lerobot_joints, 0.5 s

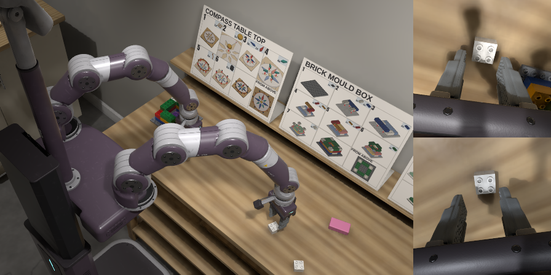R joints 43 46 27 72 0 35 -26, 400 -507 73, 0 -1 -100, 29 96 -1, 44. L joints -29 45 31 72 0 32 36, 454 -30 53, 0 0 -100, -13 99 0, 42. Torso joints 808. Base. Camera -408 -893 1448, 49 44 -75, 68 -73 2
{"right_j1.pos": 43.0, "right_j2.pos": 45.7, "right_j3.pos": 26.7, "right_j4.pos": 71.8, "right_j5.pos": -0.3, "right_j6.pos": 35.4, "right_j7.pos": -25.7, "right_grip.pos": 47, "left_j1.pos": -29.0, "left_j2.pos": 45.0, "left_j3.pos": 31.1, "left_j4.pos": 71.8, "left_j5.pos": 0.1, "left_j6.pos": 32.2, "left_j7.pos": 36.2, "left_grip.pos": 45, "t1.pos": 807.8, "forward.pos": 0.0, "left.pos": 0.0, "turn_left.pos": 0.0}

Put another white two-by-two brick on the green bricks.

{"right_j1.pos": 43.0, "right_j2.pos": 45.7, "right_j3.pos": 26.7, "right_j4.pos": 71.7, "right_j5.pos": -0.3, "right_j6.pos": 35.4, "right_j7.pos": -25.7, "right_grip.pos": 47, "left_j1.pos": -29.0, "left_j2.pos": 45.6, "left_j3.pos": 31.6, "left_j4.pos": 71.8, "left_j5.pos": 0.1, "left_j6.pos": 31.2, "left_j7.pos": 36.2, "left_grip.pos": 41, "t1.pos": 807.8, "forward.pos": 0.0, "left.pos": -0.1, "turn_left.pos": 0.0}
